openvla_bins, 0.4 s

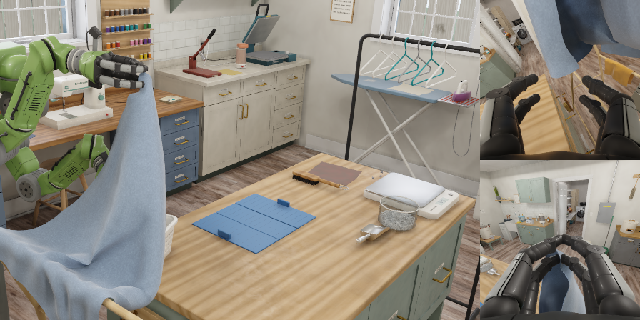R -230 -195 1292, 94 24 -23, -30 33 -89, 0, tips 18 -1 146, 18 7 148, -18 5 147, -18 -4 146. L -320 117 1590, 55 62 -55, -83 44 -34, 68, tips 18 42 146, 18 -42 146, -18 -42 146, -18 42 146. Camera 1924, 5 -93 -36

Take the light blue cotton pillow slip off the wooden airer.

128 128 128 128 128 128 0 128 128 128 128 128 128 128 128 128 128 128 128 122 136 122 146 156 47 138 128 128 128 128 128 128 128 128 128 128 128 128
